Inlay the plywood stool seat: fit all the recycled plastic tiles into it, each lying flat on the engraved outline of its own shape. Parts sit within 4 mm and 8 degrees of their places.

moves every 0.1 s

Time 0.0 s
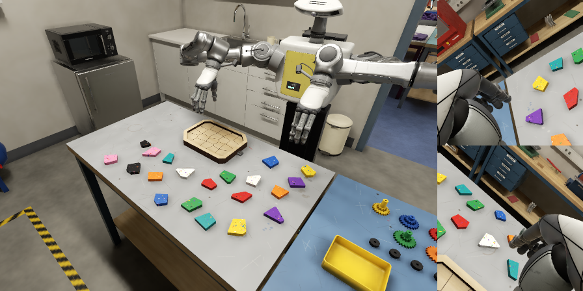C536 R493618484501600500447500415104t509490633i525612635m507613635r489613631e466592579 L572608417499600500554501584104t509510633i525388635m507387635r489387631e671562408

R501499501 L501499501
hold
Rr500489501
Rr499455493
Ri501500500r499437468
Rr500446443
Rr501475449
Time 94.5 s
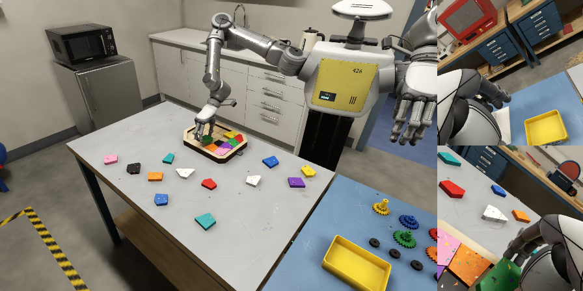C536 R488660484492599489436486424054t513515634i526586635m507586635r489546560e509558576 L612578374500600500542501591104t509510633i525388635m507387635r489387631e711547393

R501503502t501516498
R501507502t501516498
R501512501t501515498
R501512501t501515498
R502507501t501516498
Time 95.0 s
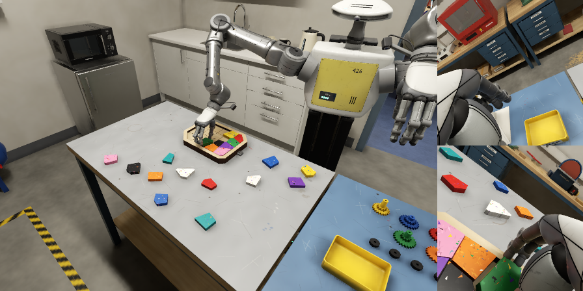C536 R488665485493599489436487424054t513516634i526586635m506586635r489546560e507559573 L612578374500600500542501591104t509510633i525388635m507387635r489387631e711547393

R502501498t501516498
R503499495t501516498
R503498495t501515498
R502498497t501515498
Rt501516498
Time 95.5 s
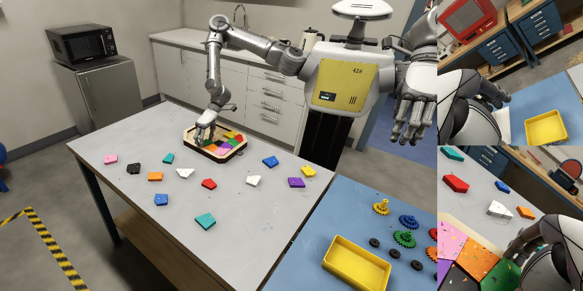C536 R488665483492599489436487424054t513515634i526586635m506586635r489546560e506559572 L612578374500600500542501591104t509510633i525388635m507387635r489387631e711547393

Rt501516498m500493499
Rt501516498
R501499500t500508499i500497500m500497499
Rt500499500i499500500m499500500
Ri500501500m500501500
Ri500501500m500501500
Rt500501500i501501500m500501500
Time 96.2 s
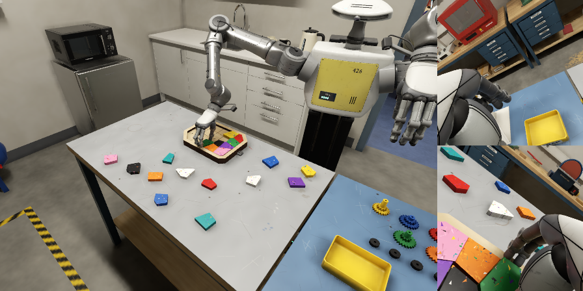C536 R488665483492599489436486424058t512513634i526587635m506587635r489546560e506559571 L612578374500600500542501591104t509510633i525388635m507387635r489387631e711547393

Rt500499500i500502500m500502500
Rt500498500i500502500m500503500
Ri500502500m500502500
Rt500499500i500501500r500498505
hold
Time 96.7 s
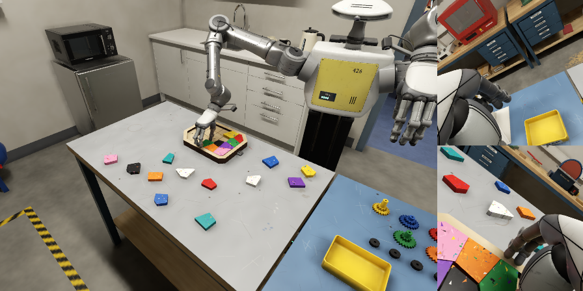C536 R488665483492599489436486424062t512511634i526589635m506590635r489546561e506559571 L612578374500600500542501591104t509510633i525388635m507387635r489387631e711547393

R501493500r500499507
R502482500t500501500r500499506
R497476491500503500500r500499506
R488479474501508499500m501500500
R480487457501512498500
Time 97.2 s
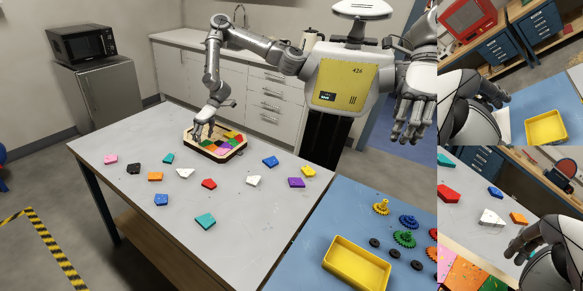C536 R486657478492599489432487428061t512512634i526589635m506590635r489543571e506559571 L613578374500600499542501591104t509510633i525388635m507387635r489387631e711547393

R474494446501515497500e475507443
R473498441501517497500t500503500i500497500m500497500
R474498439501518498500t500504500i499497500m500498500
R476498440501519499500t500501500i500499500
R474496439501519499500t500501500i500499500m500499500
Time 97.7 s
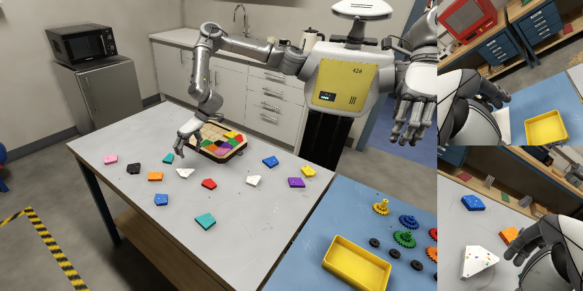C536 R473657451496600493414493449056t513515634i526587635m507588635r489544571e495563539 L612578373500600500542501591104t509510633i525388635m507387635r489387631e711547393

R473497439501519499500e498511425
R472498440501518499500
R472498441501518500500
R471498442501518500500
R474503447501517500500
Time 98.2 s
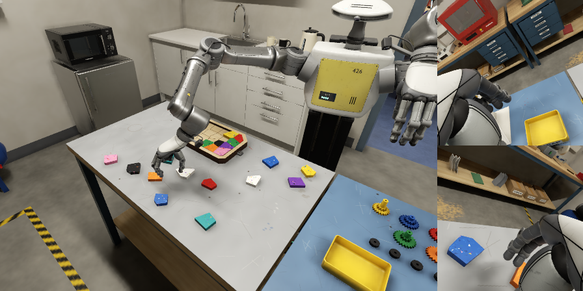C536 R457656416499600498401498483056t513515634i526586635m507587635r489544571e498571501 L612578374500600499542501591104t509510633i525388635m507387635r489387631e711547393

R479510455501514501500
R486516470500510502500
R493518486500505502500
R498515498
R500507502
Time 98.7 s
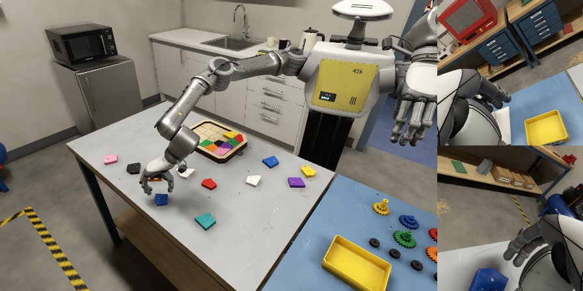C536 R450664402499600500400499498056t513515634i526586635m507587635r489544571e506583481 L612578373500600500542501591104t509510633i525388635m507387635r489387631e712547393

hold
hold
hold
hold
hold
